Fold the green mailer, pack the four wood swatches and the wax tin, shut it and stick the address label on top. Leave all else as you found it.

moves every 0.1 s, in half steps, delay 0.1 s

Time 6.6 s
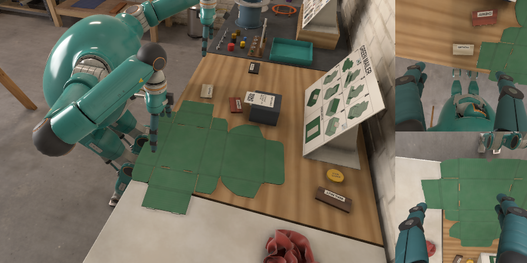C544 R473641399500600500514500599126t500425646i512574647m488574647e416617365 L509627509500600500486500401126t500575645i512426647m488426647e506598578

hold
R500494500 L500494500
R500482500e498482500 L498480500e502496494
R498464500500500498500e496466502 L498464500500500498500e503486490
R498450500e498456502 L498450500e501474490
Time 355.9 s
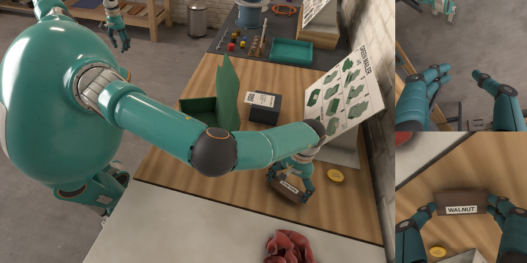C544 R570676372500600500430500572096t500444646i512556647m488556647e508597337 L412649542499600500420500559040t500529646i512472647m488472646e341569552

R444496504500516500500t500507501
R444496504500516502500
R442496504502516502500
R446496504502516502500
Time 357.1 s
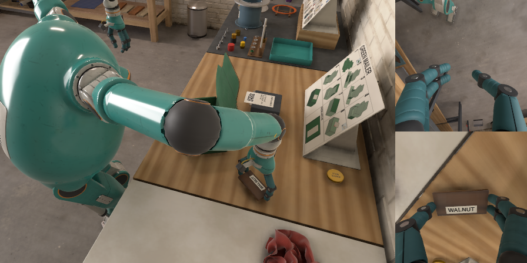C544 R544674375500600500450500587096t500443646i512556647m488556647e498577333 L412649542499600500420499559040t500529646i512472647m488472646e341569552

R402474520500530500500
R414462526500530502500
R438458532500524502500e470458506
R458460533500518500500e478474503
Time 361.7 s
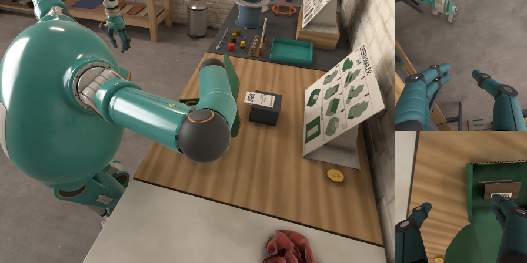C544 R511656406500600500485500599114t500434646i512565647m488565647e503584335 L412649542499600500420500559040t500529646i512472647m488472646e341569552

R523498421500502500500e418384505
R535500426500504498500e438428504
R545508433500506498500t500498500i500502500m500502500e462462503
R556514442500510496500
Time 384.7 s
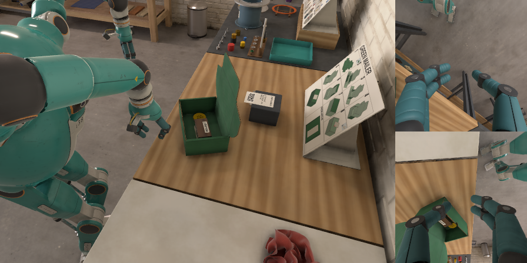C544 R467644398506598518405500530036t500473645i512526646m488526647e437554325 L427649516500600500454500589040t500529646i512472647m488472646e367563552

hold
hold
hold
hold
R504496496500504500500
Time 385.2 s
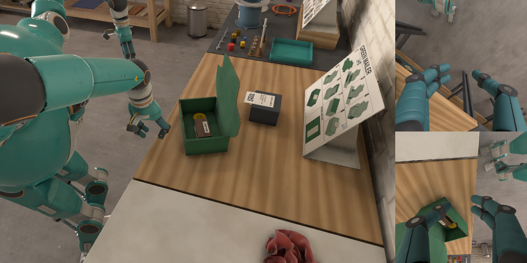C544 R467644397506598518405500530036t500473645i512526646m488526647e437554325 L427649516500600500454500589040t500529646i512472647m488472646e367562552

R515490489502512500500
R525482482502520498500
R534472472504528498500
R545464461506538498500e474494472
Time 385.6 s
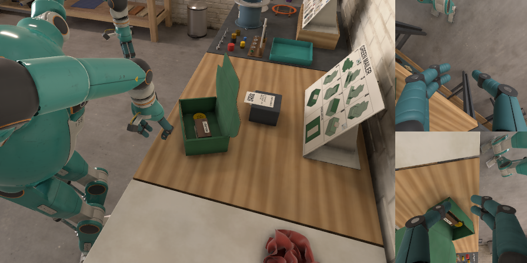C544 R471641395508598519408500540036t500473645i512526646m488526647e435554323 L426649516500600500454500589040t500529646i512472647m488472646e367562552

R551456451508546499500e466494468
R554450443510554499500e462500461
R553446433514560501500e461510455
R553438425520566503500e457512449
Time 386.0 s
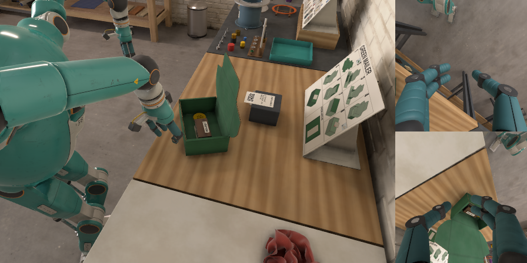C544 R482631383516596521429497570036t500473645i512526646m488526647e429554316 L426649516500600500454500589040t500529646i512472647m488472646e367562552

R551440419526568508500e459520447
R548442415531572510500e459528447
R540450412535574514500e461540447
R534456414541572519500e467550448
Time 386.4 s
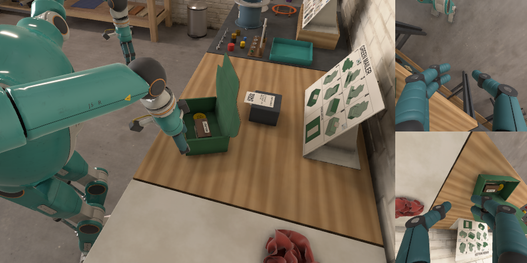C544 R492618366524592531474476593036t500473645i512526646m488526647e419558305 L426649516500600500454500589040t500529646i512472647m488472646e367562552

R528464418544570525500e475558450
R523476425548566529500e483564455
R520490435552562534500e493572461
R519500449553554540500e504578470
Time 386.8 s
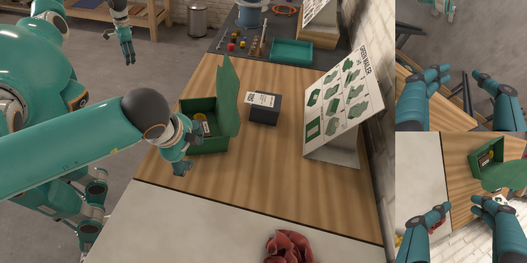C544 R498611349527583549527445579036t500473645i512526646m488526647e414571294 L426649516500600500454500589040t500529646i512472647m488472646e367563553

R520506463553548544500e517582479
R521510481553540548500e527582488
R522518497551532549500e534576496 Le500502504
R523522514547524551500
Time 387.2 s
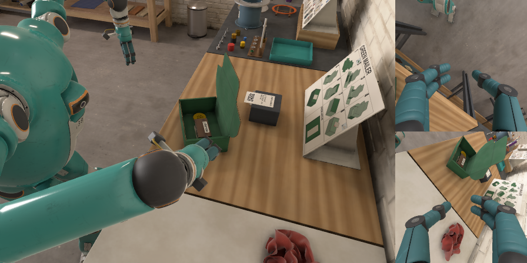C544 R502613343522567571569438538036t500473645i512526646m488526647e416588289 L426649516500600500454500589040t500529646i512472647m488472646e367562551

R522518528543518551500
R522522538539512551500
R521514546533506548500
R519510551529502546500e556538532
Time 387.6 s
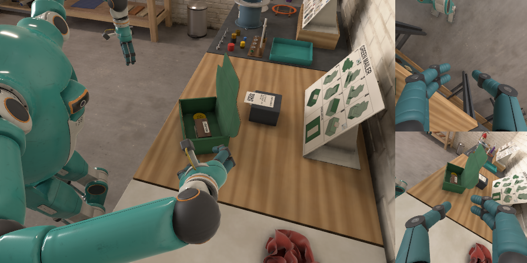C544 R507616349509548587591461512036t500473645i512526646m488526647e427602292 L426649516500600500454500589040t500529646i512472647m488472646e367563552

R516506555523498544500e552528536
R514504555517496539500e550522537
R512502553514494535500e546518535
R509500549510494529500e540514533
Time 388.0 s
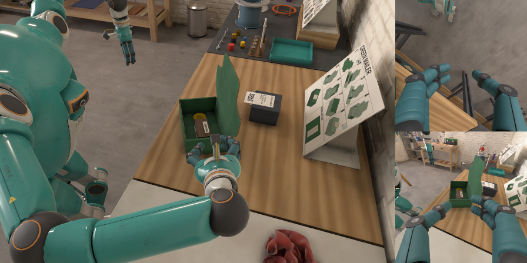C544 R510617361495534594599490509036t500473645i512526646m488526647e438609299 L426648516500600500454500589040t500529646i512472647m488472646e367563553

R507498543506494524500e532510528
R504492534505494518500e526502524
R502502524503496514500e519506517
R501496516503498508500e511500511
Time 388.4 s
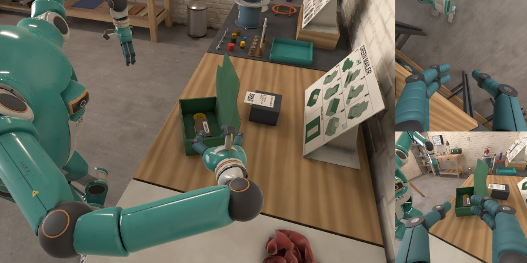C544 R511617370485527595599506514036t500473645i512526646m488526647e446612305 L426649516500600500454500589040t500529646i512472647m488472646e367563552

hold
hold
R500500500
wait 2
R506500504 L510496499498496500500
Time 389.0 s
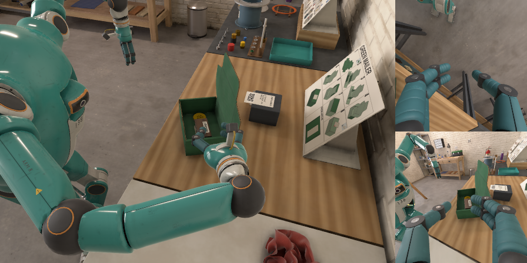C544 R511616371484526595599509515036t500473645i512526646m488526647e447612307 L426649516500600500454500589040t500529646i512472647m488472646e367563553

R513498513i500501500 L526488496496490502500
R521498521e524514526 L544484495496486506500
R524498526e528520534 L557482494494480506500e563636550
R524500530e528514534 L569478491492474505500e582640536
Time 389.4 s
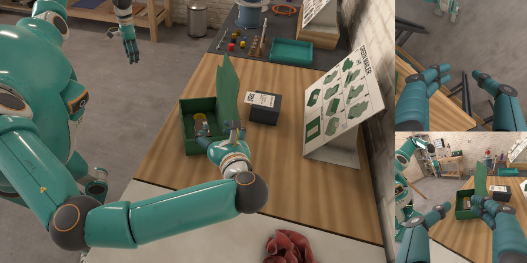C544 R513616374484526595599508515036t500473645i512526647m488526647e450613310 L432646515498600498449501586040t500529646i512472647m488472646e372573557

R524496530e526502532 L581468487489470507500
R524500530t500499500m500501500 L585466484489468509500
R524498530500500500500 L587462484489466509500
R522498530i500501500m500502500 L587464484489466509500e586514476
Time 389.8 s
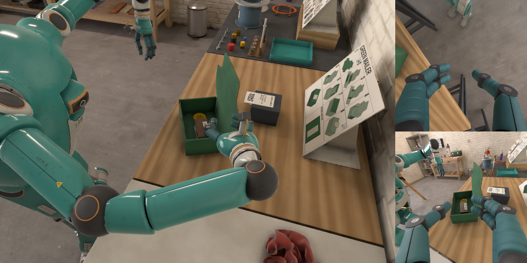C544 R519616380483526595599509515037t500473645i512527647m488526647e455615317 L448640512494599489431504572040t500529646i512472647m488472646e392598561

R520500531t500499500m500501500 L587470486489466507500e576494473
R518500533 L587474486489466507500e568488472
R516504533 L583478486487466507500e564490470
R516500533m500501500 L581476485487466507500e560494468
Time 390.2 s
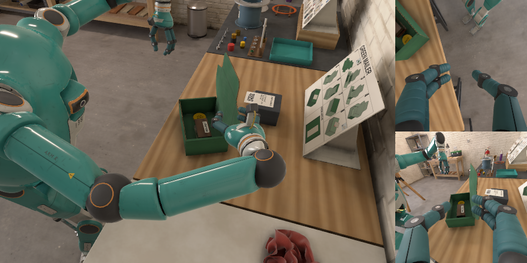C544 R523616387483526595598509515039t500472645i512527647m488527647e460614323 L467633509491597479415503552040t500529646i512472647m488472646e409599555

R516498533 L579480481489466507500e561500464
R518502533 L580484479489466507500
R518500533 L582482479490466505500
R516500533 L580482479490466505500
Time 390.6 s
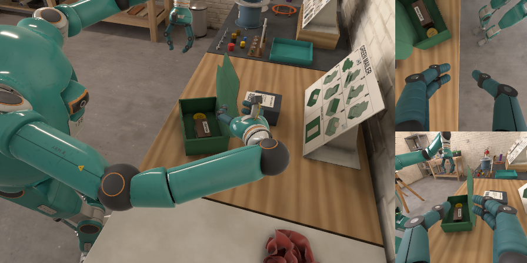C544 R527616394483526595598509515039t500471645i512527647m488528647e464613329 L484629504491594468404500529040t500529646i512472647m488472646e423598547

R516502533 L576486479489466507500
R518502535 L574490477487466507500
R520504535 L574492477487466507500
R520504533 L574494475490470505500
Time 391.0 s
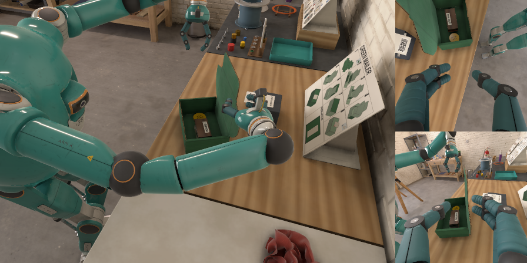C544 R531616401483526595598509515039t500471645i512527647m488528647e467612337 L501626499494591458400496504040t500529646i512472647m488472646e435598536

R518502535 L572498473494476504500
R514500531 L566502472496484504500
R510500525 L556506474498492502500
R507502515 L544510477
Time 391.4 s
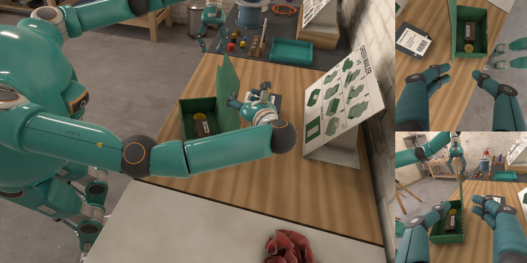C544 R534616409483526595598509515039t500471645i512527647m488528647e470609346 L516625493498588452401491487040t500529646i512472647m488472646e445594521

R502500506 L529512480
L517508487
L506504496
hold
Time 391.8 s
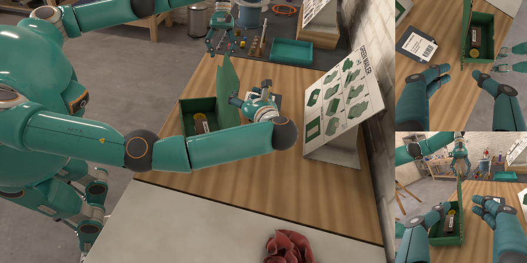C544 R535617410483526595598509515039t500471645i512527647m488528647e471609348 L523627489499588452402490486040t500529646i512472647m488472646e451591508

hold
hold
R495504514t500502500i500498500m500498500 L499514492500500498500t500497500i500502500m500501500
R488508527500500498500t500506499i500495499m500495499 L495528486500502496500t500494499i500505499m500504500
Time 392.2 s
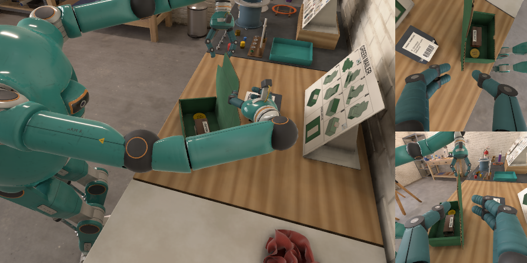C544 R535617410483526595599509515039t500471645i512527647m488528647e471609348 L523627489499588452401491485040t500529646i512472647m488472646e451591508

R486510535500498496500t500502500i500498500m500498500 L493534485500502494500t500497500i500502500m500502500
R488506535500500496500t500508498i500493499m500493499 L495530486t500492498i500507499m500507499
R492506532t500501500i500500501m500499500 L497528486t500499500i500501500m500501500
R494506526t500508498i500494499m500494499 L499524486t500492498i500507499m500506499
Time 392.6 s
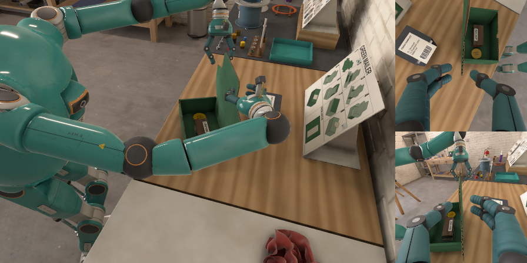C544 R533618417484526595599507515032t500476645i512524646m488525646e470613346 L522634486501588453401494486032t500524645i512476646m488475646e448598516

R496506524t500500501i500498500m500498500e500500506 L499524486t500499501i500502500m500502500e498508506
R496506524t500504499i500495499m500495499 L501522486t500495499i500505499m500504499
R497502516t500514495i500488496m500488496 L501514492t500486495i500512497m500512497
R498504506t500501500i500499500m500499500 Lt500499500i500501500m500501500
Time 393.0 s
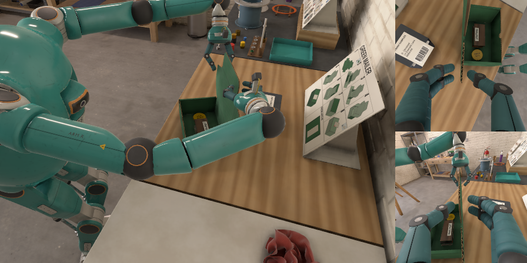C544 R532619423484526595599506515023t500480644i512520646m488520646e470614347 L522638483501588453401494486023t500520645i512480646m488480646e447600517

Rt500507498i500494499m500494499 Lt500493498i500505499m500505499
Rt500496503i500503502m500503502 Lt500503503i500499502m500499502
Rt500507498i500494499m500495499 Li500501502m500501502
Rt500499503i500499502m500499502 Lt500501503i500501502m500501502
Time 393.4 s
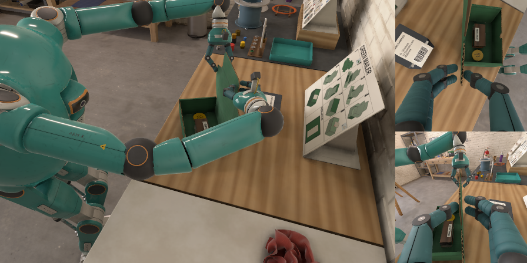C544 R531620423484526595599506515011t500486643i512514645m488515645e470614347 L522639483501588452401494486011t500513643i512486646m488485645e447601517

Rt500500502 Li500502500m500503500
Ri500500502m500499502 Lt500496499i500504499m500504499
Rt500508497i500493498m500494498 Lt500499500i500502500m500502500
Rt500502501i500497500m500497500 Lt500495498i500504499m500504499
Rt500503501i500495500m500496500 Lt500498501i500502501m500502501
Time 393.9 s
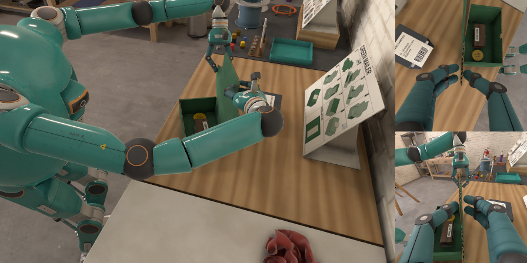C544 R531620423484526595599506515007t500488645i512512647m488512646e470614347 L522639483501588452401494486007t500512645i512488646m488488646e447601517

Rt500496502i500502501 Lt500496500i500504500m500504500
Rm500496500 Lt500502501i500504501m500504501
Rm500495500 Li500505500m500505500
Rt500505498i500496499m500497499 Li500505500m500505500
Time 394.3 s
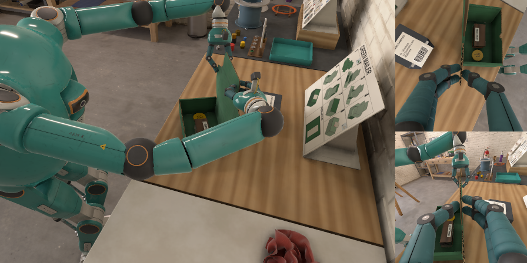C544 R531620423484526595599506515004t500488646i512510647m488508646e470614347 L522639483501588452401494486002t500510645i512491647m488491647e447601517

Rt500517492i500487495m500490495 Lt500487495i500507496m500507496
Rt500526485i500479490m500484490 Lt500476488i500513492m500514492
Rt500526484i500480489m500480488 Lt500470482i500519489m500518489
Rt500525485m500479488 Lt500473483i500520489m500519489
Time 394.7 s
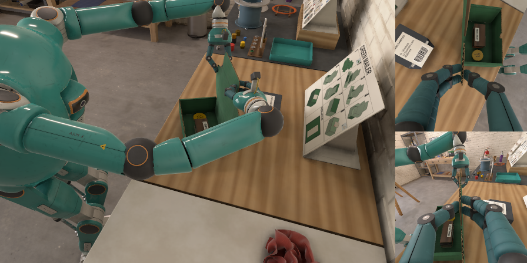C544 R531620423484526595599506515000t500491644i512506645m488506646e470614347 L522639483501588452401494486000t500509645i512494646m488494646e447601517

Ri500481490m500480489 Li500521489m500521489
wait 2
R498500498503500492500
R494500498503500482500
R490500497504500476500
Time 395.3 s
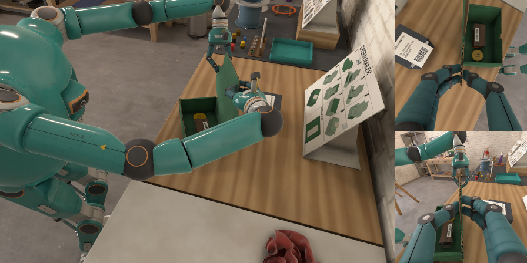C544 R531620423485526595599504515000t500492644i512506645m488506645e469615347 L522639483501588452401494486000t500508644i512494646m488494646e447601517

R486500495504498472500
R486502495504498470500
R486502495506500468500
R486504495506500466500
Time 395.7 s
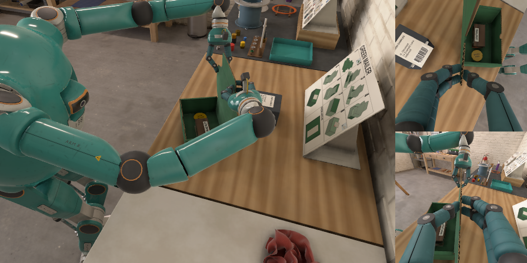C544 R529620423489526596598484515000t500492644i512507645m488505645e467619341 L522639482501588452401494486000t500508644i512494646m488494646e447601517

R486506495506500464500t500524486i500479489m500482490
R486508497505500462500e482520471 L500498502500500500500
R486510497505500462500e482520473
R488514497505500462500i500477487e484524477
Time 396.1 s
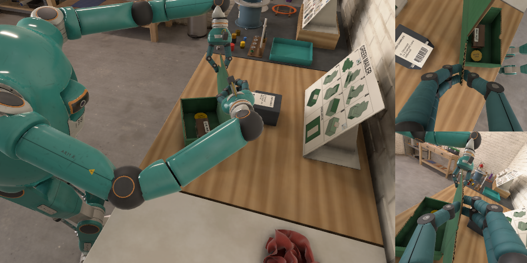C544 R526620423496523597590459513000t500492644i512508646m488504645e463624334 L522639482501588452401494487000t500508645i512495646m488494646e447601517

R490516497505500462500 L500500502
R490518495505500462500
R492520495505498462500
R494522496505498462500
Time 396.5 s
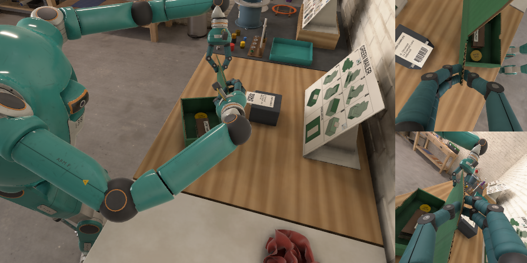C544 R524621422502519598576436511000t500492644i512509646m488504645e459629330 L521639482502588452401495487000t500508645i512495646m488494646e447601517

R494522498505500462500i500475487m500483491
R496524498504500464500
R496524496504500468500
R498522496502500470500
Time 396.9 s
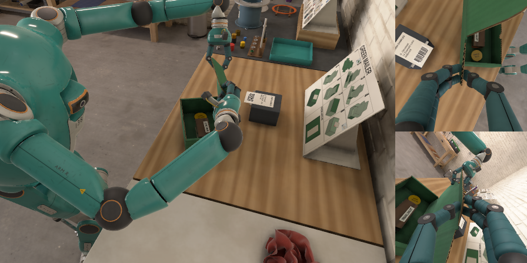C544 R522623422506514599555417508000t500493644i512509646m488505645e456636329 L521639483502588452401494486000t500508645i512494646m488494646e447601517

R498520496502500472500
R500516498501500484500t500522487i500476486m500481489
hold
hold
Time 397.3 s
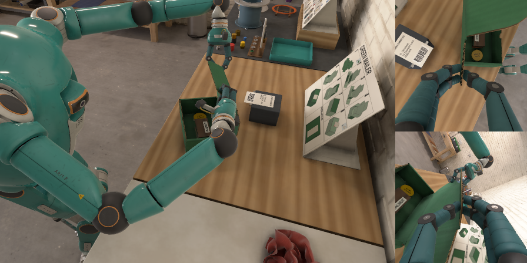C544 R521625422509510599539408506000t500493644i512508646m488505646e453641329 L521639483501588452401494486000t500508644i512494646m488494646e447601517

hold
R500512498501500490500
R498514498504500476500e490516499
R498518498504500468500
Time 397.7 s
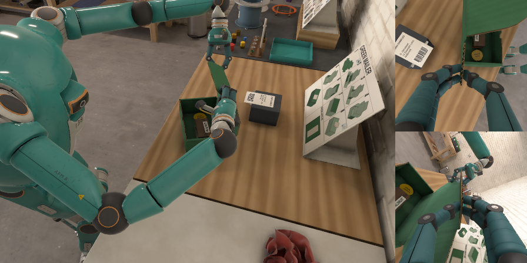C544 R521625422509509599536407505000t500493644i512508646m488505645e453641330 L521639483501588452401494486000t500508645i512494646m488494646e447601517

R498520498504500466500
R498520498504500464500
R500520498504500464500
R502520498505500462500
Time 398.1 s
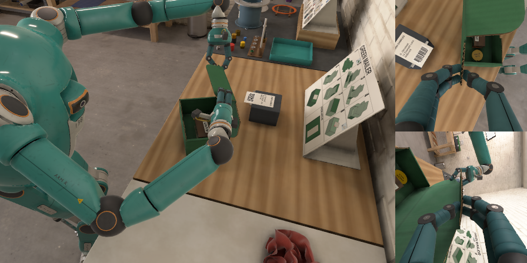C544 R520627422511503599512401502000t500493644i512508646m488505645e450647331 L521639483501588452401494486000t500508644i512494646m488494646e447601517

R502522498507500462500
R502522498506500464500
R504522500504500464500
R506520500504502464500
